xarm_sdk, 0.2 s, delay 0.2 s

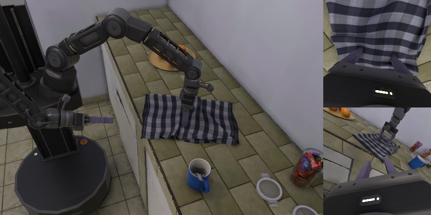R 333 313 91, -1 92 -38, 75 26 61, 46. L 352 678 14, 1 1 -100, 78 -63 0, 100. Camera 1091 252 879, -67 26 -70, 35 94 2
right.set_servo_cartesian([333.2, 313.3, 91.3, 121.9, -44.0, 157.1])
right.set_gripper_position(355)
left.set_servo_cartesian([351.6, 677.8, 14.1, 179.9, -0.5, 51.2])
left.set_gripper_position(772)

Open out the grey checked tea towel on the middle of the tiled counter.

right.set_servo_cartesian([299.6, 316.7, 80.6, 111.8, -36.5, 176.4])
left.set_servo_cartesian([323.6, 663.4, 10.8, 180.0, 0.0, 33.6])
left.set_gripper_position(774)
